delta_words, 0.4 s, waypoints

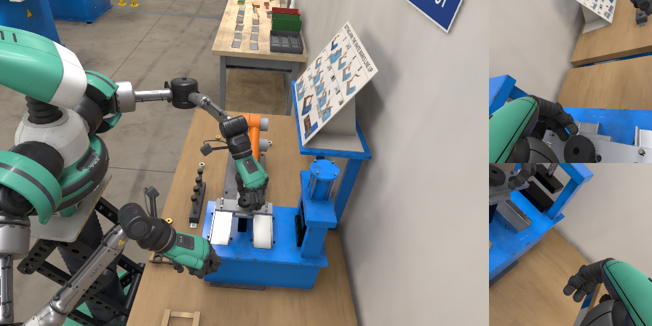R -76 692 431, 1 100 0, 99 -1 11, 51, tips 15 14 125, 24 80 126, 6 80 126, -10 40 66, -21 39 59. L 49 703 663, -1 100 0, -60 0 80, 40, tips 11 -21 123, 24 -76 125, 7 -76 125, -10 -41 66, -21 -40 59. Base. Camera 1005, 4 64 76, 100 -6 0

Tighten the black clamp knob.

R left 2 up 1 tipaway 0 close 1t500500500i500500500m500500500r500500501l500500499 L left 4 up 1 near 1 ccw 8 open 4t505504501i500500500m499500500r500500500l500500499 B499500500
